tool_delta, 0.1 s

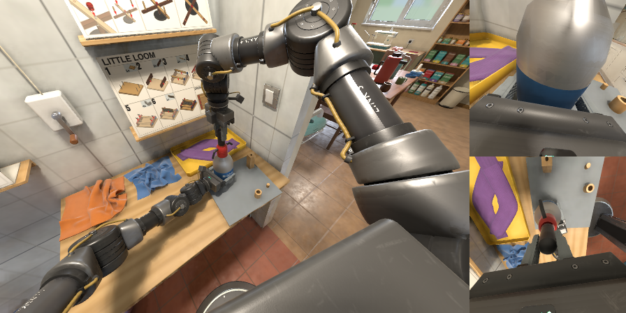R -55 377 500, 0 100 0, 68 0 -74, 29. L -47 603 509, 64 17 75, 76 0 -65, 92. Base. Head -22 45. Camera 668, 0 70 71, 100 0 0

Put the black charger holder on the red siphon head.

R501500503500500522494 L499499500500500500488 B500500500 E499500
